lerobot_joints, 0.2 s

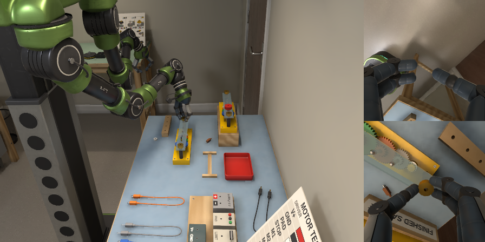R joints -66 38 60 -39 -113 -75, 374 282 99, 1 0 -100, -64 77 0, 17, tips 0 -17 145, 12 16 146, -12 18 147. L joints 95 22 94 35 -95 127, 100 759 141, 0 0 -100, 85 53 0, 22, tips 0 20 130, 12 -19 130, -12 -19 131. Torso joints 596. Base. Camera 499 -1005 851, -9 85 -51, 100 7 -5
{"right_j1.pos": -66.0, "right_j2.pos": 38.5, "right_j3.pos": 60.3, "right_j4.pos": -39.1, "right_j5.pos": -113.1, "right_j6.pos": -74.9, "right_grip.pos": 13, "right_thumb_x.pos": 0.0, "right_thumb_y.pos": -16.8, "right_thumb_z.pos": 145.1, "right_index_x.pos": 11.5, "right_index_y.pos": 16.5, "right_index_z.pos": 146.4, "right_middle_x.pos": -11.5, "right_middle_y.pos": 17.5, "right_middle_z.pos": 146.6, "left_j1.pos": 94.7, "left_j2.pos": 22.4, "left_j3.pos": 94.4, "left_j4.pos": 35.1, "left_j5.pos": -94.8, "left_j6.pos": 127.3, "left_grip.pos": 17, "left_thumb_x.pos": 0.0, "left_thumb_y.pos": 20.2, "left_thumb_z.pos": 129.6, "left_index_x.pos": 11.5, "left_index_y.pos": -18.6, "left_index_z.pos": 130.2, "left_middle_x.pos": -11.5, "left_middle_y.pos": -19.0, "left_middle_z.pos": 130.6, "t1.pos": 596.4, "forward.pos": 0.0, "left.pos": 0.0, "turn_left.pos": 0.0}

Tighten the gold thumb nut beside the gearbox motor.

{"right_j1.pos": -66.0, "right_j2.pos": 37.7, "right_j3.pos": 61.4, "right_j4.pos": -39.8, "right_j5.pos": -111.0, "right_j6.pos": -78.4, "right_grip.pos": 2, "right_thumb_x.pos": 0.0, "right_thumb_y.pos": -12.8, "right_thumb_z.pos": 144.1, "right_index_x.pos": 11.5, "right_index_y.pos": 12.5, "right_index_z.pos": 145.3, "right_middle_x.pos": -11.5, "right_middle_y.pos": 12.5, "right_middle_z.pos": 145.6, "left_j1.pos": 94.7, "left_j2.pos": 22.4, "left_j3.pos": 94.5, "left_j4.pos": 35.0, "left_j5.pos": -94.8, "left_j6.pos": 127.3, "left_grip.pos": 18, "left_thumb_x.pos": 0.0, "left_thumb_y.pos": 20.3, "left_thumb_z.pos": 129.5, "left_index_x.pos": 11.5, "left_index_y.pos": -18.7, "left_index_z.pos": 130.2, "left_middle_x.pos": -11.5, "left_middle_y.pos": -19.1, "left_middle_z.pos": 130.5, "t1.pos": 596.4, "forward.pos": 0.0, "left.pos": 0.0, "turn_left.pos": 0.0}
